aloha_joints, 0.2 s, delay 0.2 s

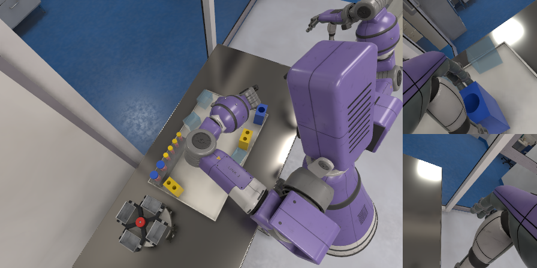R joints 6 65 66 115 71 -106 12, 323 -517 283, 0 0 -100, 96 -27 0, 96, tips 15 -12 123, 21 106 124, 4 106 125, -12 107 122. L joints 116 3 -107 98 57 -87 114, 481 -88 96, 0 0 -100, -97 -23 0, 66, tips 15 -5 125, 24 -86 126, 6 -86 125, -10 -40 66. Torso joints 465. Base. Camera 150 319 1030, 34 -25 -91, -76 -64 -11
[2.028, 0.050, -1.860, 1.709, 0.994, -1.512, 1.987, 0.69, 0.015, -0.005, 0.125, 0.024, -0.086, 0.126, 0.006, -0.086, 0.125, -0.010, -0.040, 0.066, 0.100, 1.142, 1.145, 2.012, 1.240, -1.850, 0.214, 1.00, 0.015, -0.012, 0.123, 0.021, 0.106, 0.124, 0.004, 0.106, 0.125, -0.012, 0.107, 0.122, 0.465, 0.000, 0.000, 0.000]

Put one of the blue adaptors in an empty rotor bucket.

[2.028, 0.050, -1.860, 1.709, 0.994, -1.512, 1.987, 0.61, 0.015, -0.009, 0.125, 0.024, -0.079, 0.126, 0.006, -0.086, 0.125, -0.010, -0.040, 0.066, 0.100, 1.141, 1.145, 2.012, 1.240, -1.850, 0.214, 1.00, 0.015, -0.012, 0.123, 0.021, 0.106, 0.124, 0.004, 0.106, 0.125, -0.013, 0.107, 0.122, 0.465, 0.000, 0.000, 0.000]
